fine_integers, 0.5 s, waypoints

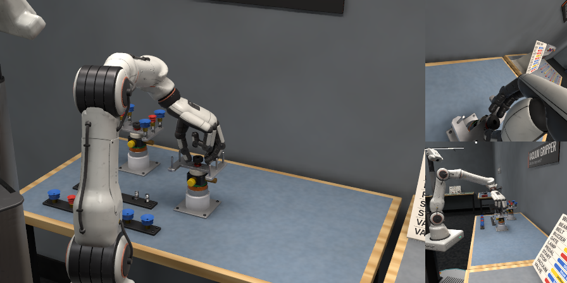R 548 262 169, 0 0 -100, 79 -62 0, 35, tips 21 38 177, 34 94 178, 8 95 178, -14 58 86, -31 57 79. Camera -455 -955 917, 60 69 -41, 76 -65 1
54766,26183,16894,28237,13704,-37,3519,2079,3774,17679,3411,9384,17775,828,9463,17789,-1449,5760,8635,-3140,5743,7857

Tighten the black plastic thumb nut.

54688,26121,16979,27031,15961,16,3479,2144,3825,17682,3409,9400,17774,928,9463,17789,-1443,5748,9210,-3064,5612,8390
